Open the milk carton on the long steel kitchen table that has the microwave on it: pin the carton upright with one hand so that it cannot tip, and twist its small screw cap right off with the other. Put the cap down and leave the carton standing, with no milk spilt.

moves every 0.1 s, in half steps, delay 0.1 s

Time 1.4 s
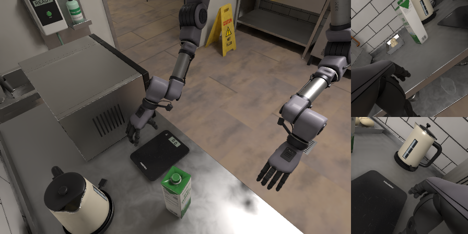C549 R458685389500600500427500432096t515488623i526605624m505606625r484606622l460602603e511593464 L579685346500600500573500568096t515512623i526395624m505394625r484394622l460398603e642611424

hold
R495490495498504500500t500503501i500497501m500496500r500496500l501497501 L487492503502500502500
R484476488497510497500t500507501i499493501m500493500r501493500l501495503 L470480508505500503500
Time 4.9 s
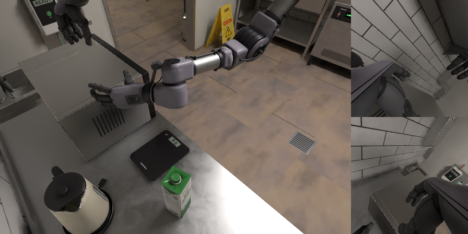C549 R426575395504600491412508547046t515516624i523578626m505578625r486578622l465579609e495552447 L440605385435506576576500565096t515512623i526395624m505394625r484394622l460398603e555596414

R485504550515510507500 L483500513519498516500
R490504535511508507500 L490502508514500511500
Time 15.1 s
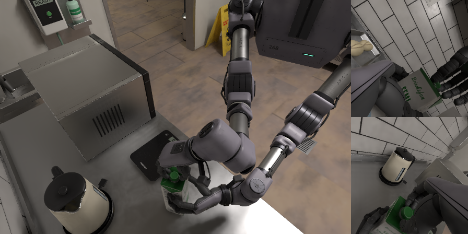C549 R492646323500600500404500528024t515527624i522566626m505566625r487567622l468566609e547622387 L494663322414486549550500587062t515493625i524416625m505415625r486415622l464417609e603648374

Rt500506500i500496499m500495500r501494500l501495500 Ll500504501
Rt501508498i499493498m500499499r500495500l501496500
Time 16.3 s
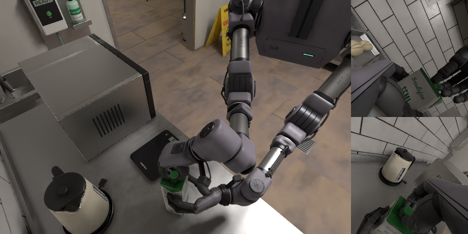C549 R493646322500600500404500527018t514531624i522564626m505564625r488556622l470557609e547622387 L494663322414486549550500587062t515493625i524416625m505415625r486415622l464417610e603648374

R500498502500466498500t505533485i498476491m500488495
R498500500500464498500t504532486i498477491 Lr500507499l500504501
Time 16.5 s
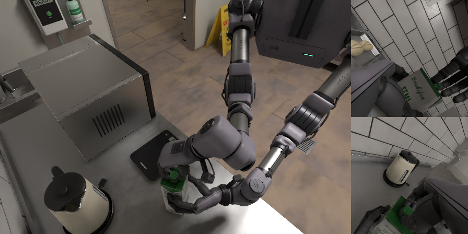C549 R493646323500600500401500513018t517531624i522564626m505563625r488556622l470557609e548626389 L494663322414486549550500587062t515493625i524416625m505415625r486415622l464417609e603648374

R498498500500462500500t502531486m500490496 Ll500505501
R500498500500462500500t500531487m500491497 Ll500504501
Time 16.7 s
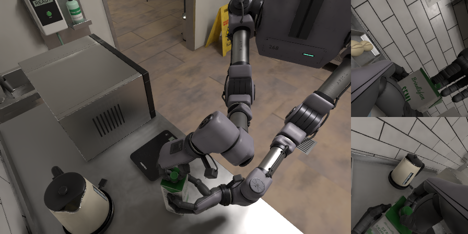C549 R492646323500600500400500500018t519530624i522564626m505562625r488556622l470557609e549630390 L494663321414486549549500587062t515493625i524416625m505415625r486415622l464417609e603648374

R500500500500462500500t498530487i498478492m500492497 Ll499503500
R498500498500464500500t497531487 Ll499503500
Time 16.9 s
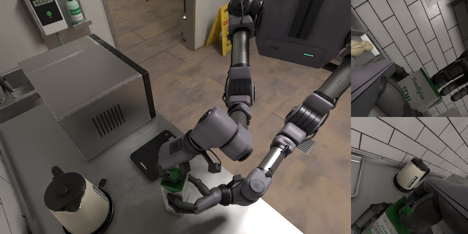C549 R493646323500600500401500490018t520531624i522564626m505563625r488556622l470557609e550631391 L494663322414486549549500587062t515493625i524416625m505415625r486415622l464417610e603648374

R500500500500464500500m500491496 Ll499503500
R500500500500462500500 Lt504455489l500504501
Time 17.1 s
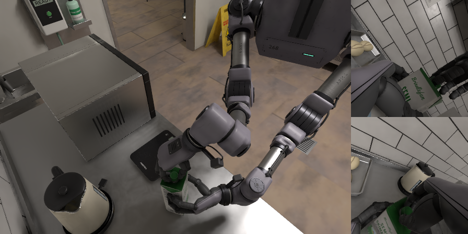C549 R492646323500600500403500475018t519531624i522564626m505563625r488556622l470557609e550634393 L494663321414486549549500587062t515493625i524416625m505415625r486415622l464417609e603648374

R500500500500462500500t496529488 Ll500504501
R500498498498462500500 Ll499504501
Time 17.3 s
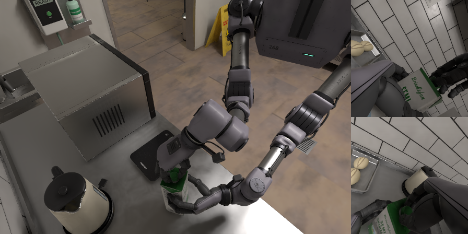C549 R492646323499600500407500462018t519531624i522564626m505562625r488556622l470557609e550636394 L494663321414486549549500587062t516492625i524416625m505415625r486415622l464417609e603648374

R500498500498462500500 Lt503455489l499503500
R500500500500464500500t494529488 Ll499502500
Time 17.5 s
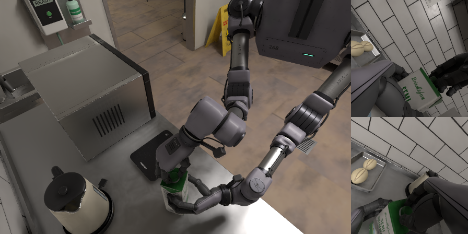C549 R493646322500600500412499453018t519531624i522564626m505562625r488556622l470557609e550637395 L494663321414486549549500587062t516493625i524416625m505415625r486415622l464417610e603648374

R498500500500476500500 Lr500507499l499503500
R498500500 Li498527495l499504500
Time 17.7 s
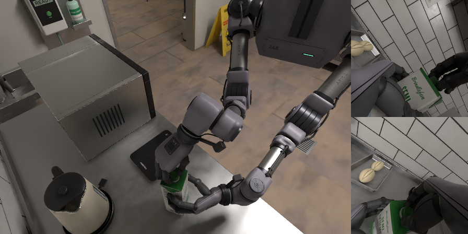C549 R493646322499600499419499442018t510530624i522562626m505565626r488556622l470557609e549639396 L494663322414486549549500587062t515492625i524416625m505415625r486415622l464417609e603648374

Rt505531487i499481493m500487495 Ll499504501
Rt509531487 Lr500508500l499505501
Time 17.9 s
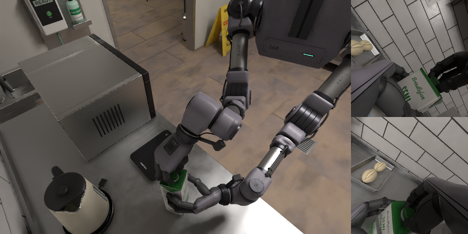C549 R493646322499600499419499441018t507530624i522561626m505565626r488556622l470557609e549639396 L494663322414486549549500587062t515492625i524416625m505415625r486415621l464417609e603648374

R500500502502496498500 Ll499505501
R500500502502474498500 Ll499503500
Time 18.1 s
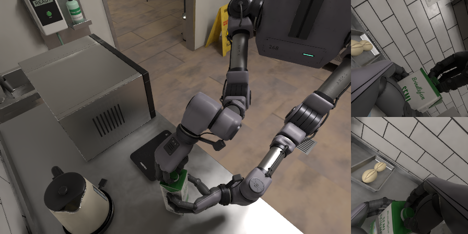C549 R493646322500600500420499440018t509530624i522561626m505565626r488556622l470557609e549639396 L494663322414486549550500587062t515492625i524416625m505415625r486415622l464417609e603648374

R498500502500446498500t510531487 Ll499503500
R497500503500422500500 Ll499504500
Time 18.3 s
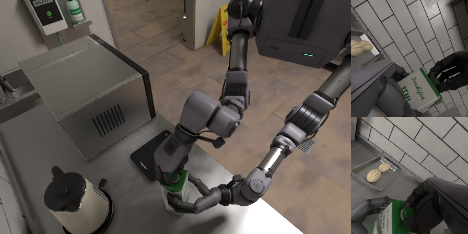C549 R493646322500600500427500431018t510530624i522561626m505564626r488556622l470557609e548640396 L494663322414486549550500587062t515492625i524416625m505415625r486415622l464417609e603648374

R497500503500406500500 Ll499505501
R498500502500400500500 Ll499505501
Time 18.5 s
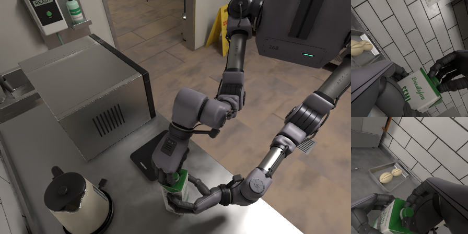C549 R493646322500600500460500409018t514529624i522562626m505564625r488556622l470557609e541641399 L494663322414486549550500587062t515492625i524416625m505415625r486415622l464417609e603648374

R496500501502398498500t505533486m500489495 Ll499505501
R496500501502398498500 Ll499504500
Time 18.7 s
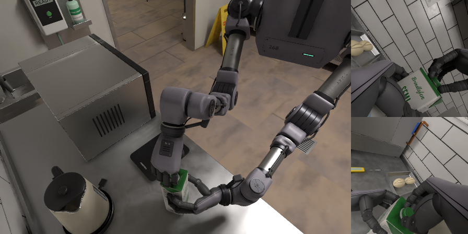C549 R493646322499600500486500401018t515529624i522562626m505563625r488556622l470557609e538641400 L494663322414486549550500587062t516492625i524416625m505415625r486415622l464417609e603648374

R496500501500400498500 Ll499504500
R498502502500398498500 Ll499504500
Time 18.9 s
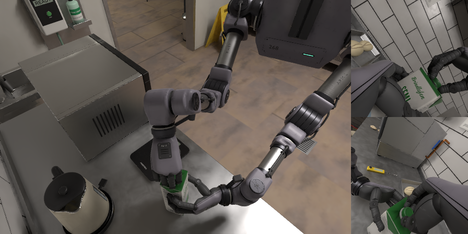C549 R493646322499600500531501405018t515529624i522562626m505563625r488556622l470557609e526635400 L494663321414486549549500587062t516492625i524416625m505415625r486415622l464417609e603648374

R498502502500400498500t503534485i498480492 Ll499505501
R498500500500412498500 Ll499505501
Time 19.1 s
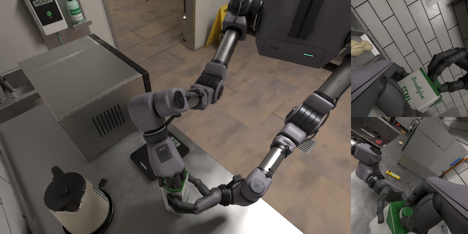C549 R493646322499600500556501417018t515529624i522562626m505563625r488556622l470557609e523631399 L494663321414486549549500587062t516492625i524416625m505415625r486415622l464417609e603648374

R498502500500426498500 Ll499505501
R500502500500458498500t503535485 Li498528495l499504501
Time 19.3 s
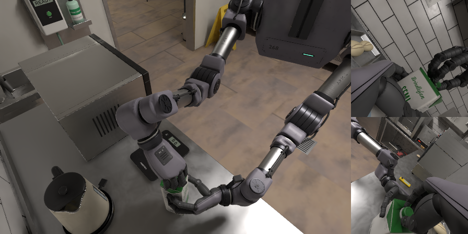C549 R493646322500600500578500438018t515530624i522562626m505563625r488556622l470557609e519621397 L494663321414486549549500587062t516492625i524415625m505415625r486415622l464417609e603648374

R500502502500484500500i498479491m500488495 Li498528495l499504500
Li498528495l499503500
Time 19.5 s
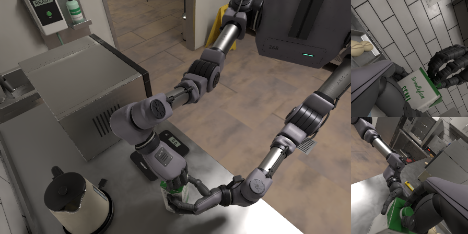C549 R493646322500600500585500448018t514530624i522562626m505564625r488556622l470557609e517612395 L494663321414486549549500587061t516492625i524415625m505415625r486415622l464417609e603648374

Li498528495l499503500
Rt503527490i499484494m500491496 Lt502456489i498528495l499505501
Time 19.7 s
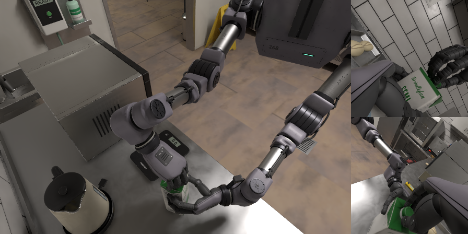C549 R493646322500600499586500448018t514530624i522562626m505564625r488556622l470557609e517612395 L494663321414486549549500587061t516492625i524415625m505415625r486415622l464417609e603648374

R500500500502504500500t501510498i500494499m500497499 Li498528495l499505501
R500500500502506500500t500499500i500501500m500501500 Li498528495l499505501
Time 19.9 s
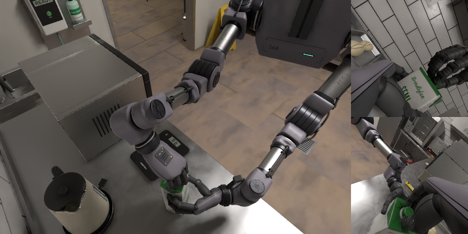C549 R493646322500600499586500448019t514530624i522563626m505564625r488556622l470557609e517612395 L494663321414486549549500587062t516492625i524415625m505415625r486415622l464417609e603648374

R500500500502506500500r500501500l500501500 Li498528495l499504500
R500500500500506500500m500501500r500502500l500502500 Ll499503500
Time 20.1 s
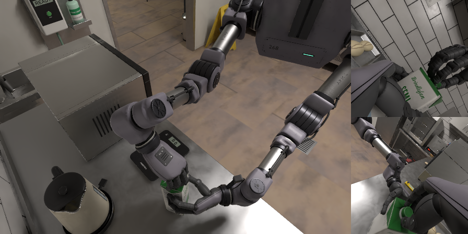C549 R493646322500600500584500446022t515528625i522564626m505565625r488556622l470557609e517613395 L494663321414486549550500587062t516492625i524416625m505415625r486415622l464417609e603648374

R500498502500510500500t500500499i500500499m500501500r500502500 Ll499504500
R500498502502518498500t499498500i500502500m500503500r500504500l499504500 Ll499505501
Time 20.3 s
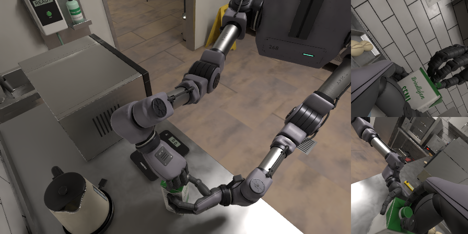C549 R493645322500600499583500444023t515527624i522565626m505565625r488558622l470558609e517615396 L494663321414486549550500587062t516492625i524416625m505415625r486415622l464417609e603648374

R500498500502540498500t500495500i501507500m500506500r499508500l499507500 Lt502455489l499505501
R500500500500564500500t500491500i501510499m500509500r499513500l498510500 Li498527495l499505501
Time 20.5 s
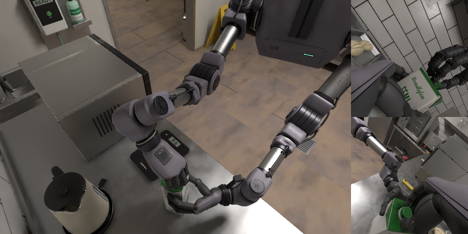C549 R492645322500600500579500438026t514526624i522566626m505567625r488560622l469560609e517617396 L494663322414486549550500587062t515493624i524416625m505415625r486415622l464417609e603648374

R502504502500582500500t500494500i501507499l497513500 Ll499504500
R502502500500592500500t500497500r499509500 Ll499503500
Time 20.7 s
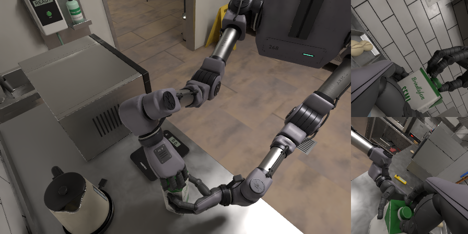C549 R492645322500600500560500420037t515521624i523573625m505573625r487568622l468567609e519625398 L494663322414486549550500587062t515493624i524416625m505415625r486415622l465418609e603648374

R500500498500598500500m500500499 Ll499504500
R500502500500596500500m500499500 Ll499505501
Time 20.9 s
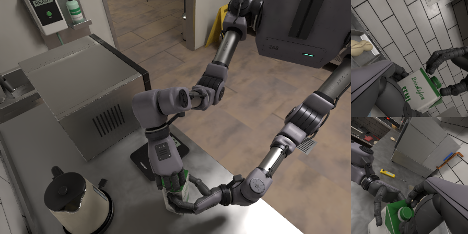C549 R492645322500600500521500402041t514519624i523574625m505575625r487574622l466574609e527636400 L494663322414486549550500587062t515493624i524416625m505415625r486415622l464417609e603648374

R500502500500596500500i500499500 Ll499505501
R502500500502596500500 Ll499505501
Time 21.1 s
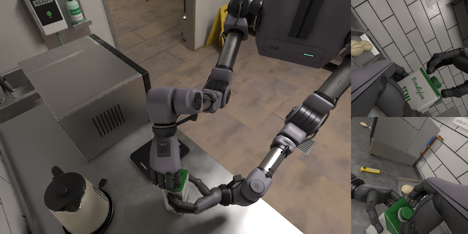C549 R492645323501600499486499401040t514519624i523574625m505574625r487574622l466574609e534640400 L494663322414486549550500587062t515493624i524416625m505415625r486415622l465418609e603648374

R502500498502596500500 Ll499504500
R500502498502596500500 Li498526495l498504500
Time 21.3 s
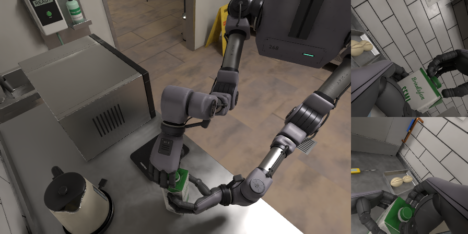C549 R492645323501600499454500411040t514519624i523574625m505574625r487574622l466574609e541641399 L494663322414486549550500587062t515493624i524416625m505415625r486415622l465418609e603648374

R500502498502596502500 Ll498504500
R500500498502598502500 Ll499505501
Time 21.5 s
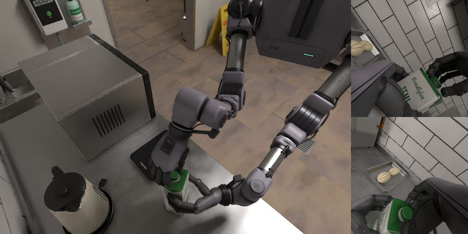C549 R492646323501600499427500432040t515519624i523573625m505574625r487574622l466574609e547640397 L494663322414486549550500587062t515493624i524416625m505415625r486415622l464418609e603648374

R502498498502596502500 Ll499505501
R500500498504594501500 Ll499505501
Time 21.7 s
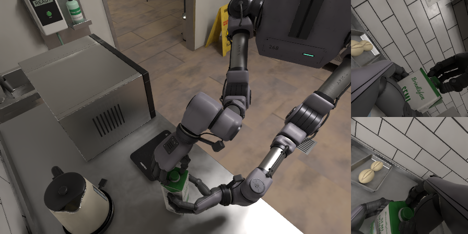C549 R492645322501600499408500462040t515519624i523573625m505574625r487574622l466574609e550636394 L494663322414486549550500587062t515493624i524416625m505415625r486415622l465418609e603648374

R500500500504586501500 Ll498504500
R500498500502572500500 Ll498504500
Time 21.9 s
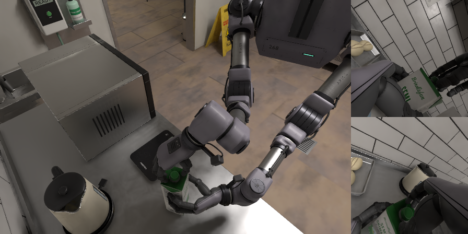C549 R492646322501600500401501486040t515519624i523573625m505574625r487574622l466574609e550634393 L494663322414486549550500587062t515493624i524416625m505415625r486415622l465418609e603648374

R500498500500542502500 Lr500507499l498504500
R500500500 Ll498505501
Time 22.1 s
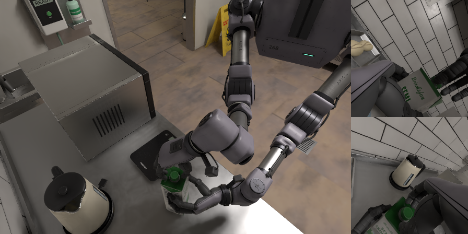C549 R492645322500600500401500510040t515519624i523573625m505574625r487574622l466574609e548627389 L494663322414486549550500587062t515493624i524416625m505415625r486415622l465418609e603648374

Ll498505501
Ll498505501
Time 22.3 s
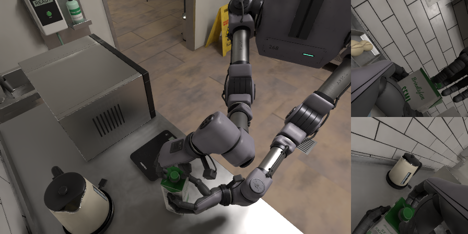C549 R492645323500600500401500511040t515519624i523573625m505574625r487574622l466574609e548627389 L494663322414486549550500587062t515493624i524416625m505415625r486415622l465418609e603648374

Ll498504500
Ll498504500
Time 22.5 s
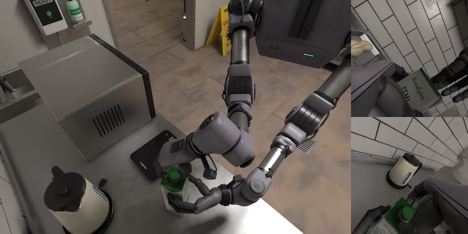C549 R492645323500600500401500511040t515519624i523573625m505574625r487574622l466574609e548627389 L494663322414486549550500587062t515493624i524416625m505415625r486415622l465418609e603648374

Rt500504500i500497500m500496500r500496500l501497500 Ll498504500
R500500498t500507500i499494500m500493500r501492500l501493500 Ll498505501
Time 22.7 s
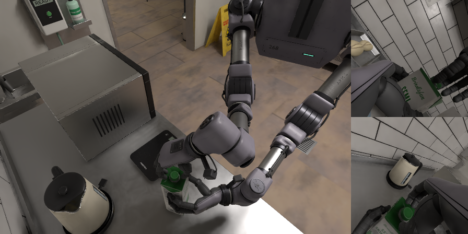C549 R492645323500600500401500511039t515519624i523573625m505574625r487574622l466574609e548627389 L494663322414486549550500587062t515493624i524416625m505415625r486415622l464418609e603648374

R503500497t500510500i499491500m500490500r501490500l502490500 Ll498506501
Rt500504500i500496500m500495500r501494500l501495500 Lt503454489l498505501
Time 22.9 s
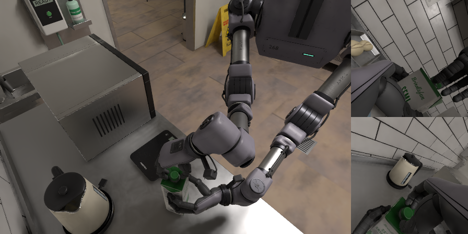C549 R493645322500600500401500511027t515526624i522568625m505567625r487567622l468568609e549626389 L494663322414486549550500587062t515493624i524416625m505415625r486415622l465418609e603648374

Rt500504500i500496500m500495500r500496500l501496500 Ll498504500
Rt501500500i500499500m500499499r500497500l501497500 Ll498504500
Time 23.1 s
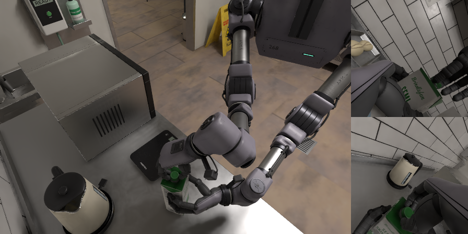C549 R493645322500600500401500511024t515527624i522566625m505566626r488564622l468565609e549626389 L494663322414486549550500587062t515493624i524416625m505415625r486415622l465418609e603648374

Rt502516496i499492498m500495498r500496500l501496500 Ll498504500
Rt503529488i499485495m500491496 Ll498505501
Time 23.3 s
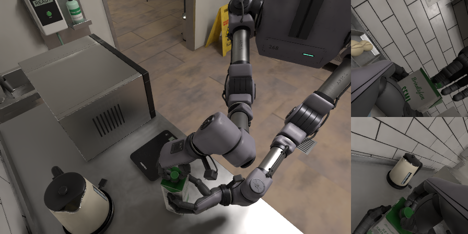C549 R493645322500600500401500511022t515529624i522565625m505566625r488562622l469563609e549626389 L494663322414486549550500587062t515493624i524416625m505415625r486415622l465418609e603648374

R500500500500488498500t503532486i499484494m500490496 Ll498506501
R498500500500464500500t502525490i499487495 Ll498505501
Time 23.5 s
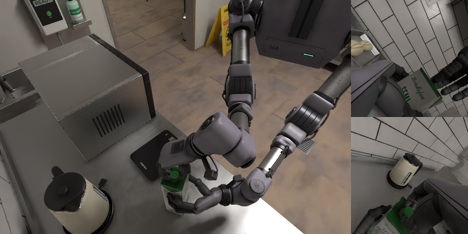C549 R493645322500600500400500508019t515532623i522564625m505566625r488561622l469562609e549627389 L494663322414486549550500587062t515493624i524416625m505415625r486415622l465418609e603648374

R498500500500436500500t502524491i499486495m500488496r500498500l500498500 Ll498504500
R500500502500414500500t503526490i499485495 Li498526495l498504500
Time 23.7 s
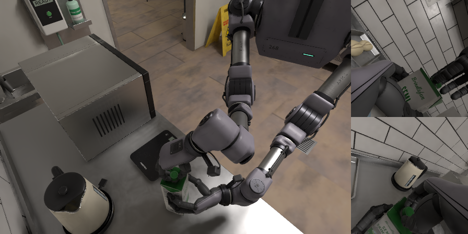C549 R493646322500600500401500487018t515531624i522564624m505566625r488560622l469561609e550632391 L494663322414486549550500587062t515493624i524416625m505415625r486415622l465418609e603648374

R498498502500402500500t503528488i499485495m500487496 Li498526495l498504500
R498500502500398500500 Li498526495l498506501
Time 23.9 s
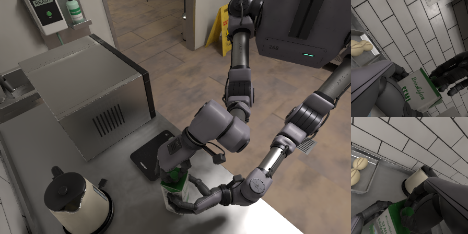C549 R493646322500600500408500462018t515531624i522563624m505566625r488559622l469560609e550634393 L494663322414486549550500587062t515493624i524416625m505415625r486415622l465418609e603648374

R498500500500396500500t502527489i499486496m500489496 Ll498506501
R498500500498396500500t502525490i499488496m500490496 Li498527495l498506501
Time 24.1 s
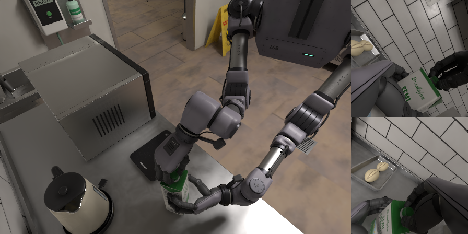C549 R493645322500600501434500425018t515531624i522563625m505565626r488559622l469560609e546640397 L494663321414486549550500587062t515493624i524416625m505415625r486415622l465418609e603648374

R498500500498396500500t502523492i499489497 Li498527495l497505500
R498500502500396500500t501520493i499491497m500492497 Li498527495l497504500
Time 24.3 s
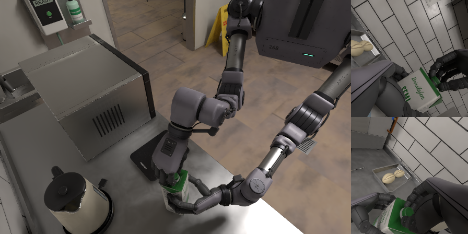C549 R493645322500600500458500409018t515530624i522563625m505565625r488559622l469560609e544641398 L494663321414486549550500587062t516492624i524416625m505415625r486415622l465418609e603648374

R498500500500396498500t501519494i499492498 Li498527495l497505500
R496500499500396498500t501517495i499493498m500493498 Li498527495l498506501
